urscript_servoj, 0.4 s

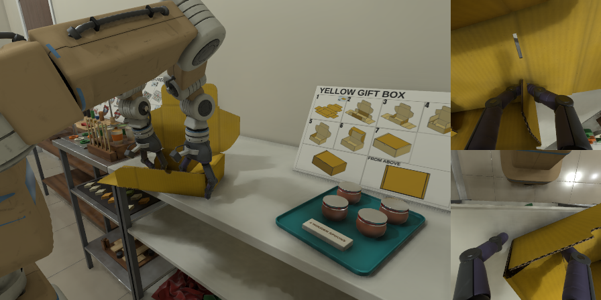R joints 112 2 -129 77 -50 28 80, 460 -104 829, 1 10 -100, 1 100 10, 67, tips 0 -39 146, 0 45 146. L joints 101 1 -110 78 -73 -4 90, 483 107 817, 27 8 -96, -23 97 1, 0, tips 0 9 143, 0 -4 144. Torso joints 421. Base. Camera 4 -608 1178, 71 62 -33, 65 -76 -3
servoj([1.9549, 0.0323, -2.2589, 1.3438, -0.8645, 0.4854, 1.3950]) # right
rq_move(120) # right
set_thumb([0.000, -0.039, 0.146]) # right
set_index([0.000, 0.045, 0.146]) # right
servoj([1.7623, 0.0182, -1.9237, 1.3535, -1.2720, -0.0721, 1.5779]) # left
rq_move(255) # left
set_thumb([0.000, 0.009, 0.143]) # left
set_index([0.000, -0.004, 0.144]) # left
set_torso([0.421])
set_base([0.000, 0.000, 0.0000])

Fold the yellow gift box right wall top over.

servoj([1.9262, -0.0323, -2.2348, 1.2252, -0.9653, 0.4126, 1.2043]) # right
rq_move(222) # right
set_thumb([0.000, -0.015, 0.141]) # right
set_index([0.000, 0.011, 0.139]) # right
servoj([1.7488, 0.0177, -1.9321, 1.3525, -1.2614, -0.0773, 1.5701]) # left
set_thumb([0.000, -0.017, 0.128]) # left
set_index([0.000, 0.032, 0.116]) # left
set_base([0.000, 0.000, 0.0002])
